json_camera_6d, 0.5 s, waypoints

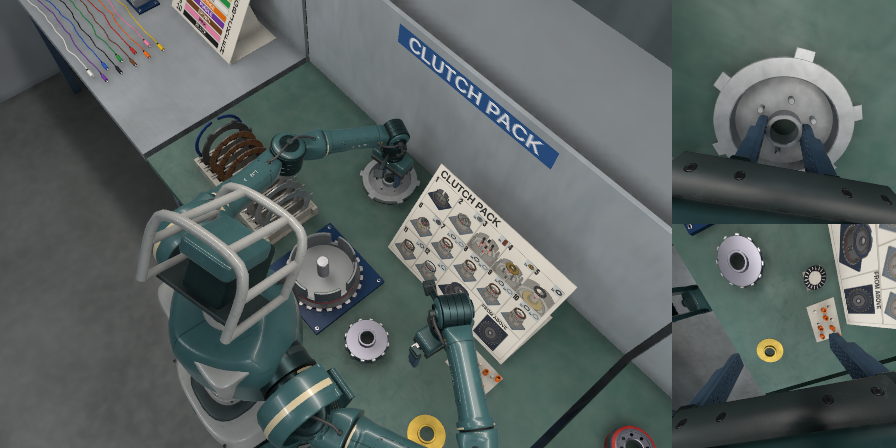R 213 258 1257, 1 49 87, 85 -46 25, 110. L 155 -132 1724, 1 49 87, -74 -59 33, 41. Base. Camera 2328, -1 -48 -88
{"right": {"position": [0.213, 0.258, 1.257], "rotation": [-0.524, -0.741, 0.420, 0.852, -0.462, 0.247], "gripper": 0.110}, "left": {"position": [0.155, -0.132, 1.724], "rotation": [-0.674, 0.648, -0.356, -0.739, -0.585, 0.334], "gripper": 0.041}, "base": [0.000, 0.000, 0.000]}

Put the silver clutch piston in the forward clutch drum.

{"right": {"position": [0.213, 0.258, 1.257], "rotation": [-0.524, -0.741, 0.420, 0.852, -0.462, 0.247], "gripper": 0.110}, "left": {"position": [0.143, -0.143, 1.664], "rotation": [-0.655, 0.661, -0.367, -0.756, -0.570, 0.323], "gripper": 0.031}, "base": [0.000, 0.000, 0.000]}
